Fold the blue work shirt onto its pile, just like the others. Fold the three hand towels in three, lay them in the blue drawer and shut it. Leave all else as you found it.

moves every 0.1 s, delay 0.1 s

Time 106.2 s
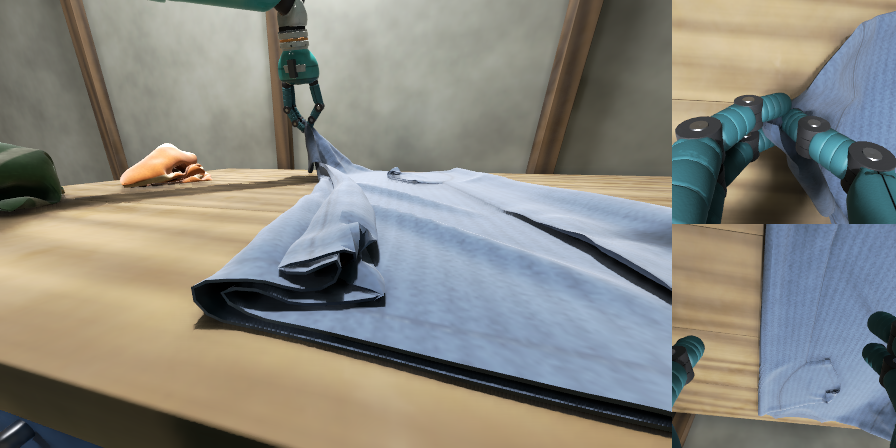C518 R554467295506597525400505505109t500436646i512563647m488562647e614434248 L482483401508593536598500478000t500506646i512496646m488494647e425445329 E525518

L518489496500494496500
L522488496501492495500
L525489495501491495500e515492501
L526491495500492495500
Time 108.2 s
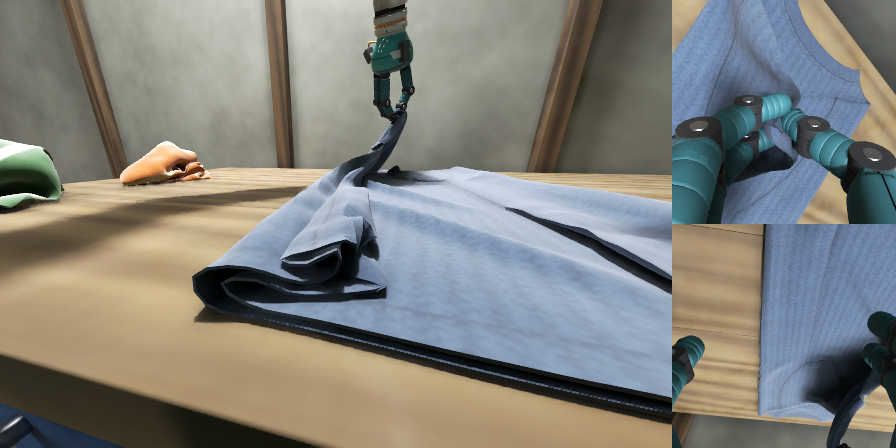C518 R554466295506597525400505505109t500436646i512563647m488562647e614434248 L536480391524588540584461537000t500506645i512496646m488494647e458444332 E525518

L522515496498497498500
L520517496498497499500
L519519496498498499500
L519520497498498499500
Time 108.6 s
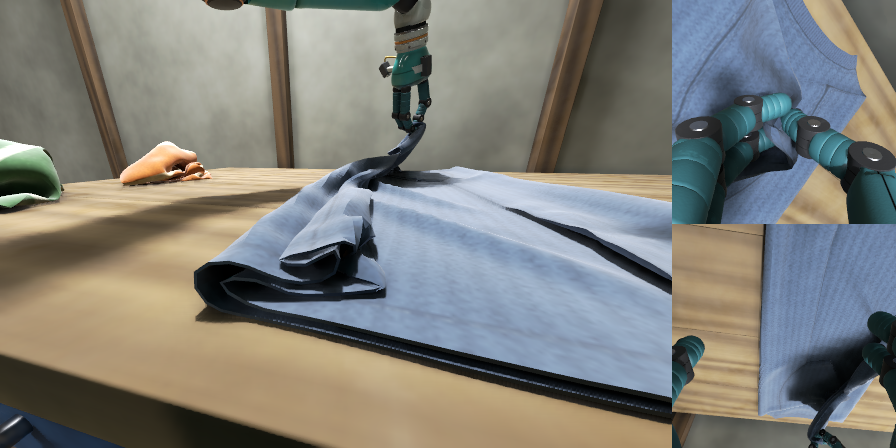C518 R554466295506597525400505505109t500436646i512563647m488562647e614434248 L546487389525589538581459543000t500506645i512496646m488494647e467448331 E525518

L518521497
L518522497499499500500
L516522497498499500500
L514521497
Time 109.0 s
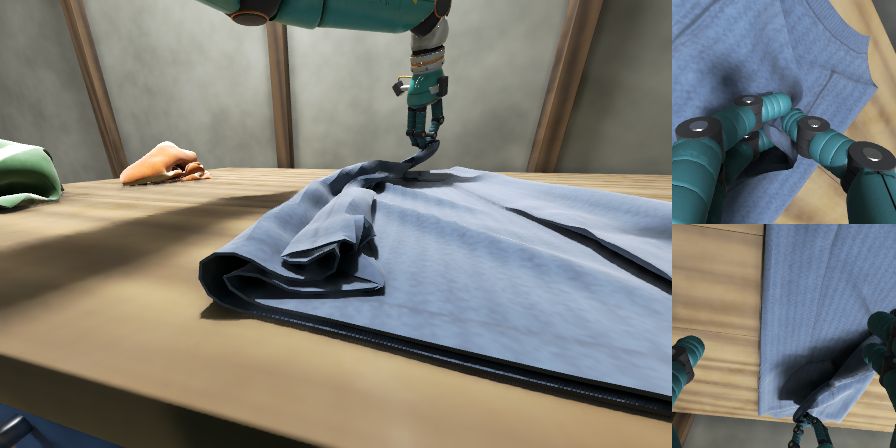C518 R554466295506597525400505505109t500436646i512563647m488562647e614434248 L554496388525590537579459545000t500506645i512496646m488494647e475452329 E525518

L511517498
L507513499500500500500
L504507499
hold
